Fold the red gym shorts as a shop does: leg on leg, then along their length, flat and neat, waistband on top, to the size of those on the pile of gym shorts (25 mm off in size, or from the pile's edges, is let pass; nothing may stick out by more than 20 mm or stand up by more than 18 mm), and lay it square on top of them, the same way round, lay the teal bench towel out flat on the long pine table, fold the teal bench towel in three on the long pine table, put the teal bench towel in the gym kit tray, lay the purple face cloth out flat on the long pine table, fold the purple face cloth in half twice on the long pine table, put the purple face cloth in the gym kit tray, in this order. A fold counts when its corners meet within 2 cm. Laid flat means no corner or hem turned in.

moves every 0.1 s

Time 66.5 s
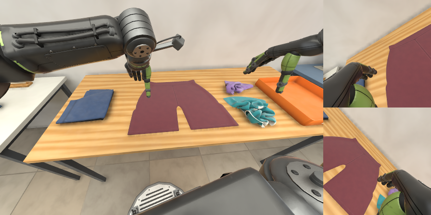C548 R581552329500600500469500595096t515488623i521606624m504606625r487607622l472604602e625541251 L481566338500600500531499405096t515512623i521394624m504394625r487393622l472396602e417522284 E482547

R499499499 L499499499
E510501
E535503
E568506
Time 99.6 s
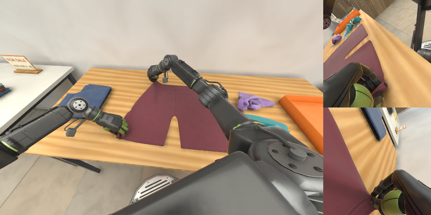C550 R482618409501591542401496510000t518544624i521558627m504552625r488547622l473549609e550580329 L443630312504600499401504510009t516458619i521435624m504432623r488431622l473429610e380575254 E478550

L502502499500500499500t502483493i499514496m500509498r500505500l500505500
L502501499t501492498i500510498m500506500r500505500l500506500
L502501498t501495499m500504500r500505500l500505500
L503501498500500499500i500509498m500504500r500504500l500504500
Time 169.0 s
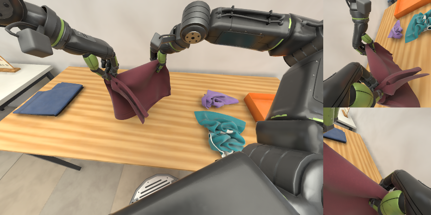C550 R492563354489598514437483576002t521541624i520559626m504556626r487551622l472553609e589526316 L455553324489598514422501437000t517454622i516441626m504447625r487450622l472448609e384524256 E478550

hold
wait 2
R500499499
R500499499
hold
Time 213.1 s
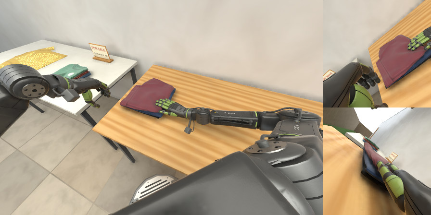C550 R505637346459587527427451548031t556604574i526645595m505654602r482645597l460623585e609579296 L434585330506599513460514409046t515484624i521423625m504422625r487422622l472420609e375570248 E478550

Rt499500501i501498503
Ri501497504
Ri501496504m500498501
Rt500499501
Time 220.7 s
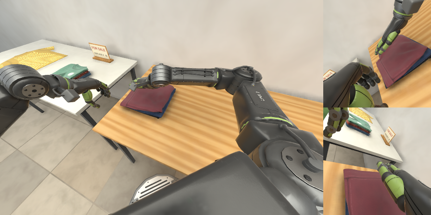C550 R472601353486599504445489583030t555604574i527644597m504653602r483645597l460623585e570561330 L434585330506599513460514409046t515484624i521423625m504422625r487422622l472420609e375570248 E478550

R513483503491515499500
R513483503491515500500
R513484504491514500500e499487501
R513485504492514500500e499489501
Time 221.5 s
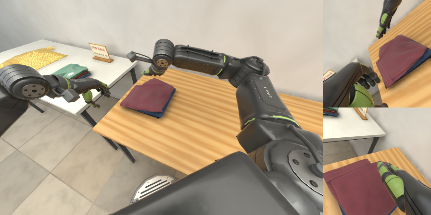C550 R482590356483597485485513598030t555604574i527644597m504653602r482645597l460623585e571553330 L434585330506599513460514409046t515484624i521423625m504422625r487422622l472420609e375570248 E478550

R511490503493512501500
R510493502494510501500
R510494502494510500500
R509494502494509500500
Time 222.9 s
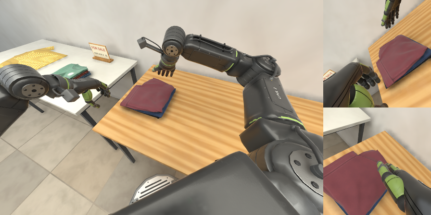C550 R494585354478595476505525597030t555604574i527644597m504653602r483645597l460623585e578552327 L434585330506599513460514409046t515484624i521423625m504422625r487422622l472420609e375570248 E478550

R524493484
R519494487
R511496492
hold
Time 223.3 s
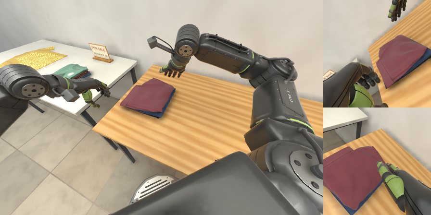C550 R502582349478595477505525597030t555604574i527644597m504653602r483645597l460623585e585551324 L434585330506599513460514409046t515484624i521423625m504422625r487422622l472420609e375570248 E478550

hold
hold
R495503507501500499500 L502501507
R491507516502499497500 L504504516499500501500t500499500r500501500l500501500
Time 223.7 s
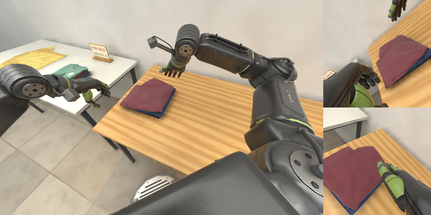C550 R501583351478595477505525597030t555604574i527644597m504653602r483645597l460623585e584551324 L435585331506599513460514409046t515484624i521423625m504422625r487422622l472420609e376570249 E478550

R488511522503498496500 L505506522498500501500i500501500m500501500
R486512524504498497500 L505507524498500501500m499500500
R486512523505498497500e482501509 L506508524498499501500t500495500i500503500m500502500
R486513523505498496500e480501508 L506509524498499501500t499500500i499500500m500501500r500501500l501501500
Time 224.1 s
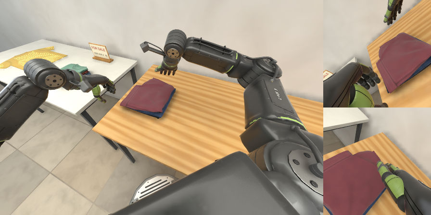C551 R496589360484597481504520598030t555604574i527644597m504653602r483645597l460623585e577553327 L437589341504599509460510409044t515483624i521424625m504423625r487423622l472421609e381570258 E478550

R486514524505498496500e479502508 L506510525498500502500t500495500i500502500m500502500
R486517524505498495500 L506512526498500502500t500501500i500500501m500501500r500502500l500502500
R487518524506498495500 L506513526498500501500t500496500i500503500
R488519523506497495500 L507514526497500501500t500501500i500501500r500502500l500502500
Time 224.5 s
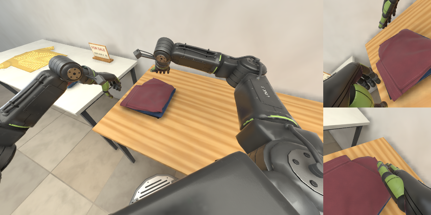C550 R490596372492599487501513599030t555604574i527644597m504653602r483645597l460623585e568554331 L439595353502600505460506409040t515480624i521425626m504425625r487425622l472423609e389570267 E478550

R489519521506497495500 L507515525497500501500t500495499i500503499m500502500
R489519519506498495500 L507515523498500501500t500499500i500501500m500503500r500502500l500502500
R491521516505498496500 L506517521498500502500t500497500i500503500m500501500l500501500
R492522515504498497500 L506518521t500493499i500504499m500501499
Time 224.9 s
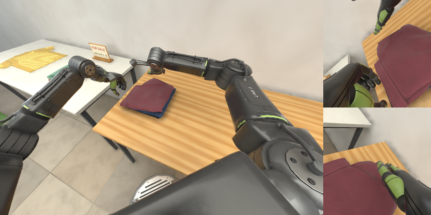C551 R485605380499600494498506600030t555604574i527644597m504653602r483645597l460623585e560558332 L442602363500600500460500408035t515478624i521428625m504427625r487427622l472425609e398570275 E478550

R494523514 L506519521t500501500i500499500m500501500
R495524513 L506521519500499500500i500498500m500501500
R496523510e490509500 L505522515
R497520507e492506500 L503520511
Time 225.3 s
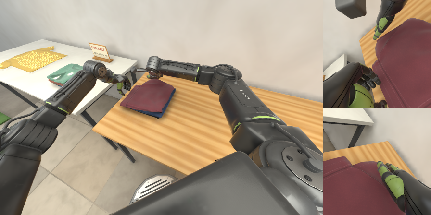C551 R483616386501600495497505600030t555604574i527644597m504653602r483645597l460623585e555562332 L445611372500600499460499408035t515478624i521428625m504428625r487427622l472425609e407572280 E478550

R498516503 L501516505
R499514500 L501513501
R499510499 L500511499
R500508499 L500510498
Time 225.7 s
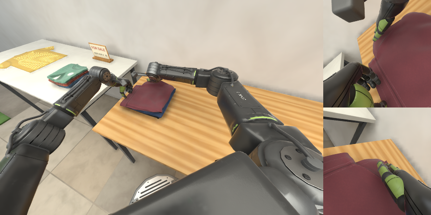C551 R482623388500600496497504600030t555604574i527644597m504653602r483645597l460623585e554565332 L445618374500600500460500408036t515478624i521428625m504428625r487427622l472425609e410575280 E478550

R500507499 L499508498
R500506499 L499506499
R500504499 L499506499
R500502499 L499506498
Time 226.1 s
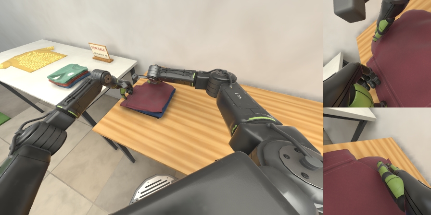C550 R482626388500600496497504600030t555604574i527644597m505654601r483645597l460623585e554566332 L445620374500600501460501408035t515479624i521428625m504428625r487427622l472425609e410576280 E478550

L499506498m500499501
Lt500500501
Rm500499501 Lm500498501
Li500499501
hold
R499501499m499499502 L498505498i501498501
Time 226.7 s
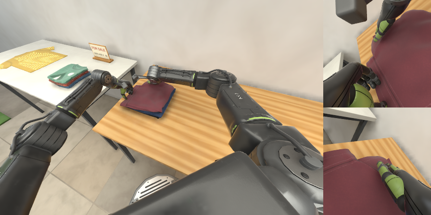C550 R482626388500600496497504600030t555604574i527644597m505654601r483645597l460623585e553567332 L445620374500600501460501408035t515479625i521429625m504429625r487427622l472425609e410577281 E478550

R499503499 L498504498m500497501
R500505499 L499503498
R500505500 L499503498t500501499
Lm500498500
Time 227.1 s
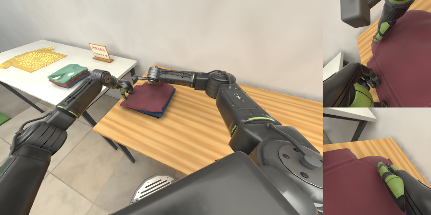C550 R482627388500600497497503600031t555604574i527644597m504655600r483645597l460623585e553567332 L445620374500600501461501408036t515478625i521428626m504427626r487427622l472425609e410577281 E478550

R501504499m501497503 Lt499501499i500498500
Lt499501500
Rm501496504
Rm501495505
R500502498m501495506
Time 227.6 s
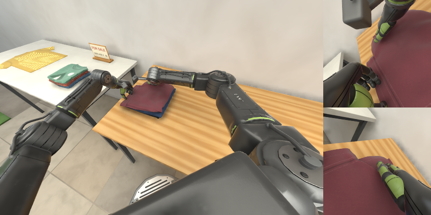C550 R482627388500600498497502600031t555604574i527644597m504655599r483645597l460623585e553568332 L445620374500600501461501408037t515479624i521428625m504427625r487427622l472425609e410577281 E478550

R499502497m501495506 L500503499
R498502496m501494507 Li499498501
R498503495498500500500 L500502500
R497503494 L500502500m500499501
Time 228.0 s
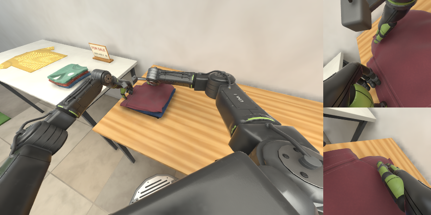C550 R481627388500600498498502600031t555604574i527644597m504655600r483645597l460623585e553568332 L446620375500600501461501408037t515480624i521429626m504427625r487427622l472425609e410576281 E478550

R497503494m502493508 L500503500
R497502494 L501503500i500496500
R496503494m502492509 L501503501i500495500
R496503494 L501503501
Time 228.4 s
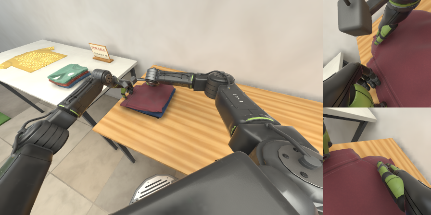C550 R480627386500600498498502600031t555604574i527644597m503655600r482645597l460623585e552568332 L446620375500600501461501408037t514480624i521429625m504428625r487427622l472425609e411576282 E478550

R496503493m503492509 L501502501i500494501
R496503493m503491509
R496503493m503491510 L501502500t501499500i501494501m499498500
R496503493m504490510 L502502500
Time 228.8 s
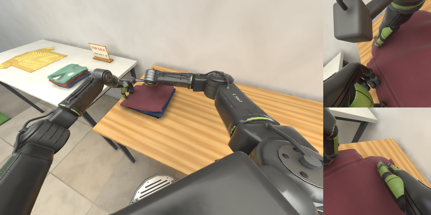C550 R479627385500600499498501600031t555604574i527644597m503655600r482645597l460623585e552568332 L446620376500600500461500408037t515480624i521428625m504428625r487427622l472425609e412576282 E478550

R496504493 L502502501t501498501
R496504494m504490510
R497504494 L502502500m500499500
R497504494 L502502500i501494501
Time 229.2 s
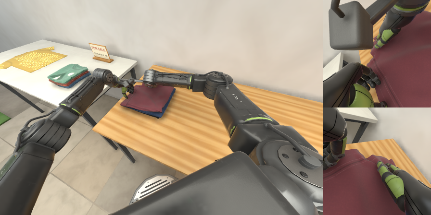C550 R478627384500600499498501600030t555604574i527644597m503654601r482645597l460623585e551568332 L446620376500600500461500408037t515480625i521428625m503427625r487427622l472425609e413576282 E478550

R497504494m505490511 Lm501499500
Lt501498499
Rm505489511 Li500494501
Lm500500501
hold
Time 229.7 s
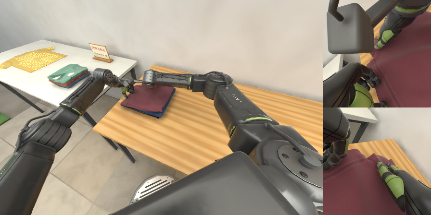C550 R478627383500600499499501600030t555604574i527644597m504654601r482645597l460623585e551568332 L446620377500600500461500408037t515478624i521427625m504427625r487427622l472425609e413575283 E478550

Rm505489511 L501502500
R498501496 L501500500
R499498496m505489511 L501497499
R499496496m504489511 L501495499
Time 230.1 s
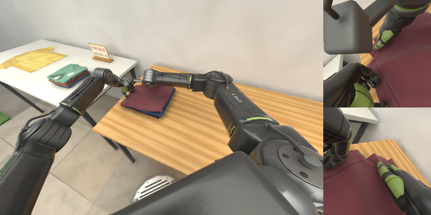C550 R478626383500600499498501600029t555604574i527644597m506652604r482645597l460623585e551568332 L447619376500600500461500408038t515478624i521425626m504427626r487427622l472425609e413575282 E478550

R499494497 L501492499
R499491497m502492507 L501490498t500501500i500499500m500501499
R499488497m501495505 L500489498i500502499
R499486497m500499501 L499488498i500504499
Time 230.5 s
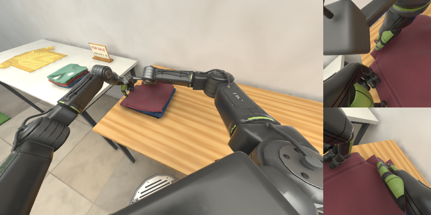C551 R477623382500600497498503600025t555604574i527644597m508644611r482645597l460623585e551566332 L447616376500600500461500408038t515479624i521424626m504428625r487427622l472425609e413574282 E478550

R500484498m498503497e499489502 L500487498i500504499m500499500
R501483499499502501500m497506494e501490501 L500486498m500499500
R502482498498503503500m497508492e502493501 L499485497501500500500i500501500r500499500
R504482495496504504500 L498485494502500499500e490494497
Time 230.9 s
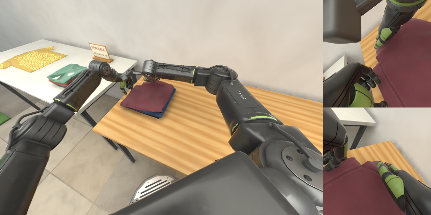C551 R478616381497600494500506600029t555604574i527644597m505652604r482645597l460623585e552563332 L447610376500600501461501408037t515479624i521427625m504427625r487427622l472425609e412571282 E478550

R508481493496505504500 L497485491502500499500t500501500l500499500
R510478491496506505500 L495484488
R513478488496506505500 L495484485502500499500i500499500m500499500r500499500
R515478486496506504500 L494484482
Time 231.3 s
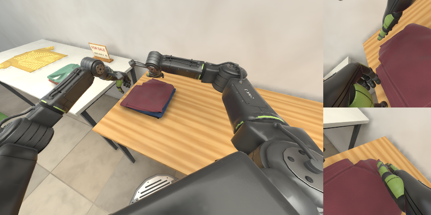C551 R483607377490599489508512599030t555604574i527644597m505653602r482645597l460623585e559560332 L445604371501600504461504408038t515480624i521426625m504427625r487426622l472424609e405570279 E478550

R517478484496506504500 L493484480501500499500t500501500l500499500
R518477482495506504500 L492483479501500499500
R520477481495505504500 L493484478502500499500m500499500
R521477481496505504500 L492485477t500501500
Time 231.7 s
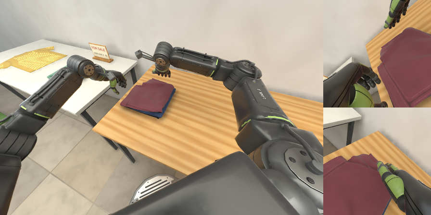C551 R491598370482597484516519597030t555604574i527644597m505653602r482645597l460623585e568557330 L442598362502600506461507408040t515480624i521426625m504426625r487425622l472423609e396570273 E478550

R521478481497505504500 L492485476i500499500r500499500l500499500
R519480481497504504500 L493486477501501499500
R518481482496504503500e519491493 L493486479
R517482483497503502500 L493488481501500500500
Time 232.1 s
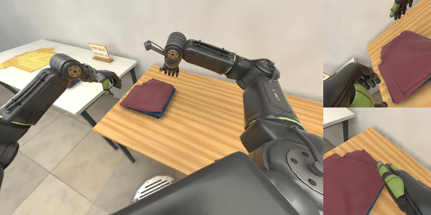C550 R499589363476595481521524595030t555604574i527644597m505653602r482645597l460623585e578554327 L439592353503600508460508409041t515481624i521425625m504425625r487424622l472423609e389570267 E478550

R515484485497503502500 L494490483
R509490491 L496494489
hold
L500499499
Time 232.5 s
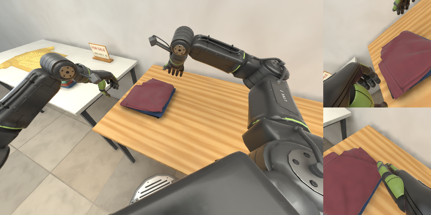C550 R502586360474594480523526594030t555604574i527644597m505653602r482645597l460623585e582553325 L437590350503600508460509409041t515481624i521425625m504425625r487424622l472422609e386569264 E478550

hold
hold
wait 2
R499498498 L499498498
hold
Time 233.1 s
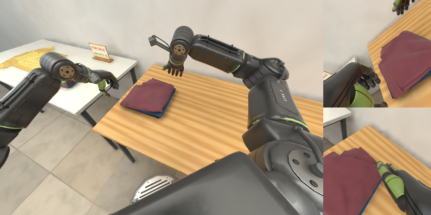C550 R502586360474594480523526594030t555604574i527644597m505653602r482645597l460623585e582553325 L437590350503600508460508409041t515481624i521425625m504425625r487424622l472422609e386569264 E478550

hold
hold
R509498495
R518496492
R525495490
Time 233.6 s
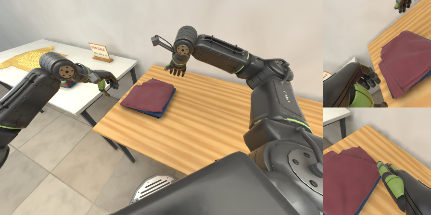C551 R506585359474595480523526594030t555604574i527644597m505653602r482645597l460623585e585553323 L437590349503600508460508409041t515481624i521425625m504425625r487424622l472422609e386569264 E478550

R527495489
R525495490
R521495491
R512497494 L500499499500500499500
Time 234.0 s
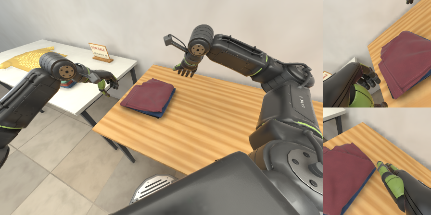C550 R516584355474594480523526594030t555604574i527644597m505653602r482645597l460623585e594552317 L437589350503600508460508409041t515481624i521425625m504425625r487424622l472422609e386569264 E478550

hold
hold
R499498499 L499500499
hold
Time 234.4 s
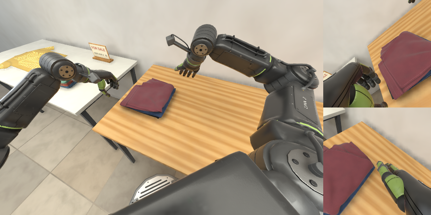C550 R517584355474594480523526594030t555604574i527644597m505653602r482645597l460623585e595552317 L438590350504600508460509409041t515481624i521425625m504425625r487424622l472422609e386569264 E478550

hold
R491500498501499499500 L498498497
R481501497501499497500 L497498496
R475502497501499496500 L495499495
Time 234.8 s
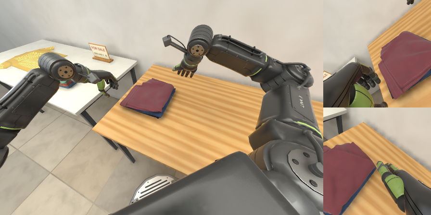C550 R514584354476595480523525594030t555604574i527644597m505653602r482645597l460623585e591552319 L437589349503600508460509409041t515481624i521425625m504425625r487424622l472422609e385569264 E478550

R473503497502498495500 L494499495
R472504497502498495500 L495498494
R471504497502498495500e470496515 L496498493
R470505497501498494500 L496498493
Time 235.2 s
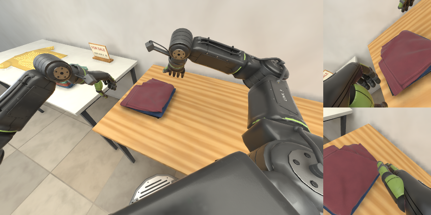C550 R502586353483597482522521595030t555604574i527644597m505653602r482645597l460623585e580552326 L435590347504600508460509409041t515481624i521425625m504425625r487424622l472422609e384570261 E478550

R469505497502498494500 L495498494
R469507497502498494500e464496512 L494498493
R469508498502498494500e465488509 L494497492
R468508499502497494500e463490508 L494497492e495497495
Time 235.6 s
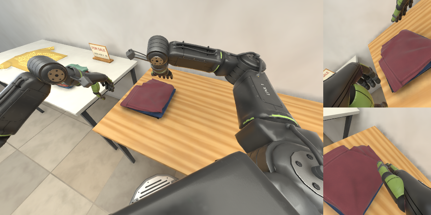C550 R489589353493598484520517596030t555604574i527644597m505653602r482645597l460623585e565549331 L433589345504600508460509409041t515481624i521425625m504425625r487424622l472422609e382569259 E478550

R469508499502497493500e461497507 L494498492e495496494
R469508500503497494500e459499505 L495494493
R470513501502498493500e461501502 L495500491
R471512503502498493500 L494497492
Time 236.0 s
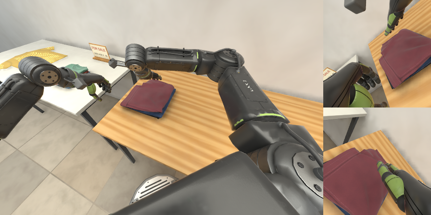C550 R476594353504599487518512598030t555604574i527644597m505653602r482645597l460623585e548547333 L430588342504600508460509409041t515481624i521425625m504425625r487424622l472422609e380569256 E478550

R472511504503497493500 L494497491500500501500
R473509506503497494500 L494494491
R474513507502497494500 L494498491
R475515509502499496500 L494498490e495497490
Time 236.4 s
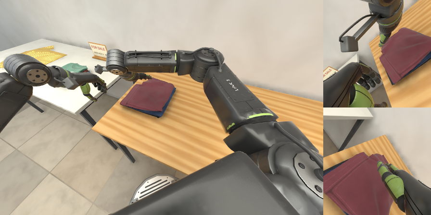C550 R465598356515598490515508599030t555604574i527644597m505653602r482645597l460623585e532547332 L427586338503600508460509409041t515481624i521425625m504425625r487424622l472422609e378568253 E478550

R475517510 L494497489
R476517511 L493495489
R476520511 L492496488
R478519510 L493495489
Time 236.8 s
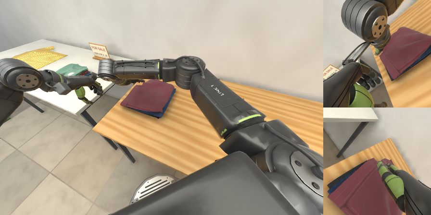C550 R454608361517598490515507599030t555604574i527644597m505653602r482645597l460623585e519553329 L424586334503600508460509409041t515481624i521425625m504425625r487424622l472422609e375568248 E478550

R480519509 L494496489
R485518508 L495496491
R489517505 L497497493
R495514503 L499498496
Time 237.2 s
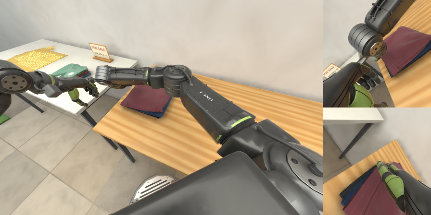C550 R446616364517598490515507599030t555604574i527644597m505653602r482645597l460623585e510558325 L421585330503600508460509409041t515481624i521425625m504425625r487424622l472422609e374568244 E478550

R499512501
R501510500
R501509499
R501508499
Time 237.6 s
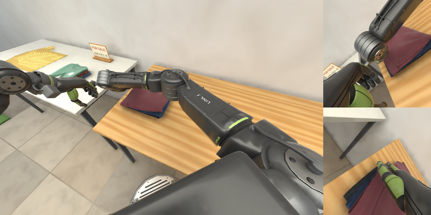C550 R445621364516598491515507599030t555604574i527644597m505653602r482645597l460623585e509561324 L421585330503600508460509409041t515481624i521425625m504425625r487424622l472422609e373568244 E478550

R501507499
R501505500
R502505500
R502504499
